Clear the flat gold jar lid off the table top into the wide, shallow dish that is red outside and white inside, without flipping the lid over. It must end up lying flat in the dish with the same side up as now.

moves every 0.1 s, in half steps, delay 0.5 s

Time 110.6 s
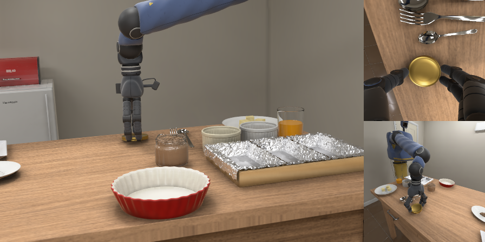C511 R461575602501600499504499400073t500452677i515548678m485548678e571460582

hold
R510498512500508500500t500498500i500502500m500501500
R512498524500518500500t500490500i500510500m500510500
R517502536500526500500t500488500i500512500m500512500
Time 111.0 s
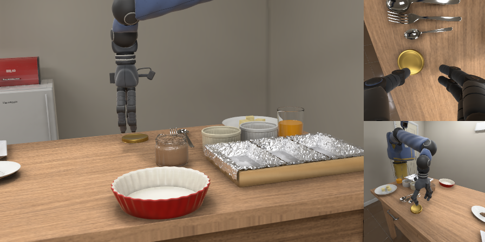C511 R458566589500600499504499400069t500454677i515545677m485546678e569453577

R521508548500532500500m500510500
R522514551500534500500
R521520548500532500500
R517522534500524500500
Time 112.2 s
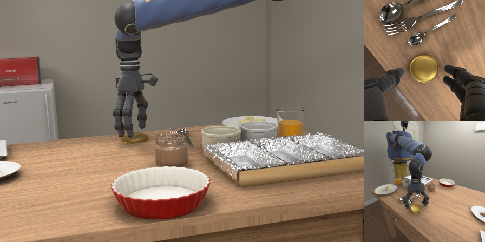C511 R461573602501600498468499405095t500440677i515558678m485558678e570466576

hold
hold
R511496500
R513496505t500502500i500499500m500499500
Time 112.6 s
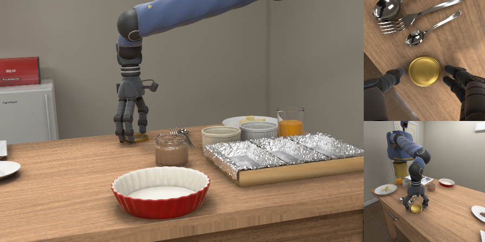C511 R461577603501600499468499405095t500440677i515558678m485558678e570465578

R515498512500502500500t500504500i500497500m500497500
R517498523t500502500i500499500m500499500
R520498531t500503500i500498500m500498500
R521494542t500501500
R521494546i500497500m500497500
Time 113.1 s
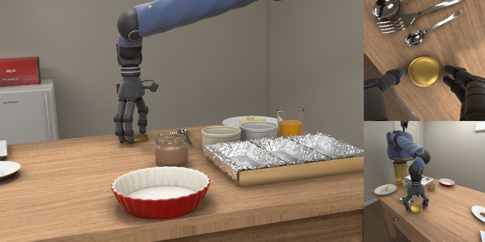C511 R461577603501600499468499405095t500440677i515558678m485558678e570465579

R522496549t500502500i500496500m500496500
R522496549t500499500i500499500m500499500
R523496543499500502500t500499500
R519496535497500503500t500499500
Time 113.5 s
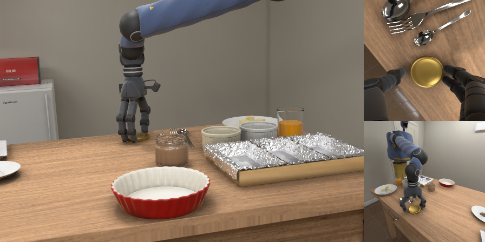C511 R462577609501600499467499406090t500443677i515556678m485557678e571465581

R517498528494500504500i500501500
R515504516490500505500
R514506509487502506500
R512506502487502506500
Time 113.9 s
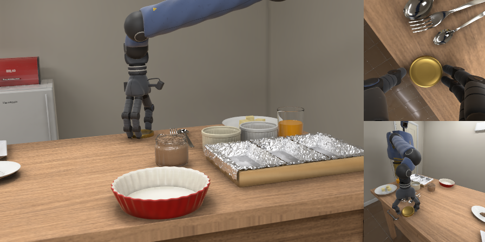C511 R465577619501600498467499406087t500444677i515554678m485554678e572465587

R511500500490500505500
R510498497
hold
hold
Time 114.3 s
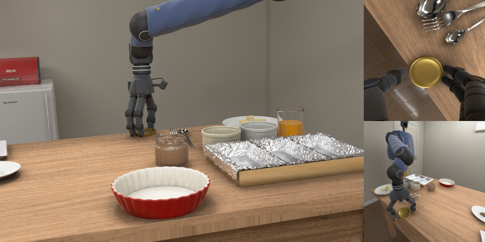C511 R466578625499600493467493406088t500444677i515555678m485554678e574465594

hold
hold
hold
R514494497
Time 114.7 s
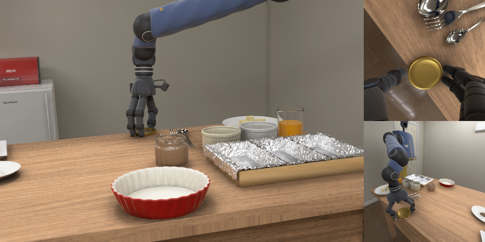C511 R466580625497599487468487406089t500444677i515555678m485555678e576465598

R517494495
hold
hold
hold
hold
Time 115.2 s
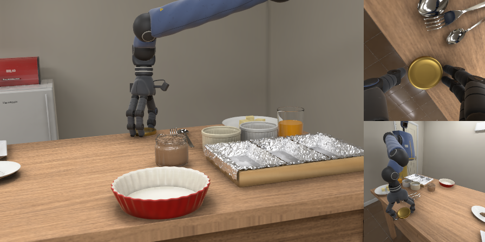C511 R466580625497599487468487406089t500444677i515555678m485555678e576465598

R508496496503500499500
R507496498504500500500
R508498496504500500500
R510494495500500500500
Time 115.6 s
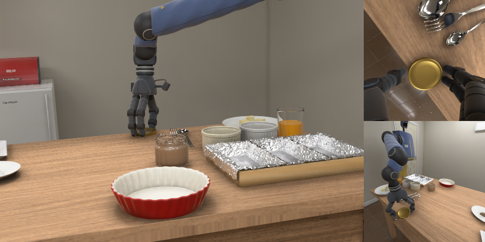C511 R467579625497599487468487406089t500444677i515555678m485555678e576463601

R510494495500500500500
hold
hold
hold
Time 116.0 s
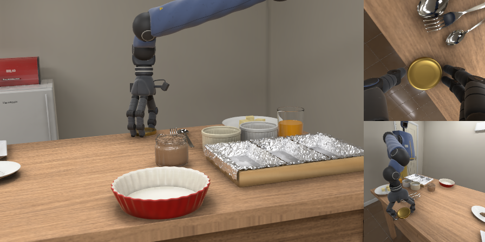C511 R467579624497599488468488406089t500444677i515555678m485555678e576464598

hold
R511496500502502501500t500504500i500496500m500495500
R511498500t500505500i500495500
Ri500495500m500495500
Rt500505500i500495500m500495500
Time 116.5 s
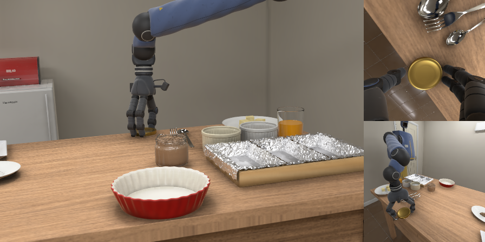C511 R467579624498599489468489406089t500444677i515555678m485555678e576464598

Rt500502500i500498500m500498500
Rt500502500m500497500
Rt500503500i500497500
hold
hold
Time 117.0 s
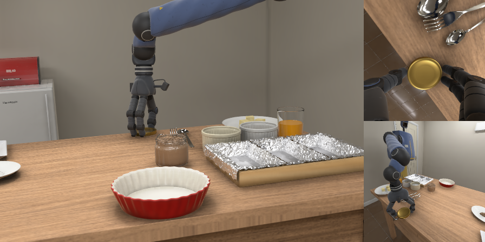C511 R467579625497599489467489406083t500447677i515552678m485553678e576464598

R510494497m500496500
R510492497
R510488497
R511484498
R512478496
R512478496
R510478491
R509480486
R509486486
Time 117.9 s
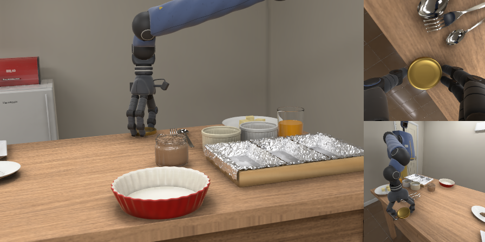C511 R467579625498599489467489406080t500448677i515551678m485552678e576464598

hold
hold
hold
hold
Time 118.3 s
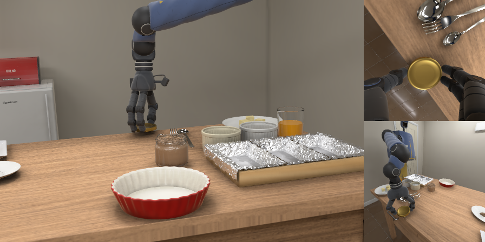C511 R467575624497599490467489406080t500448677i515551678m485551678e576460600

R509494486
R506494472503500499500
R503492456
R501492439503500499500
R501490428
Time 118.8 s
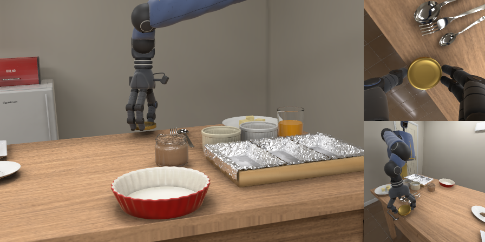C511 R467574623498599490467489406080t500448677i515551678m485551678e576459601

R498488414503500499500
R496484402
R493484393503500499500
R493482393503500499500
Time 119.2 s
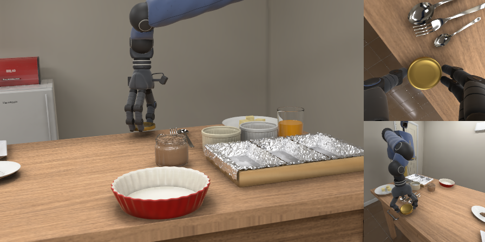C511 R466573619498600490467490406080t500448677i515551678m485551678e575458599

R494482391
R495480392503500499500
R497480392
R500480391503500499500
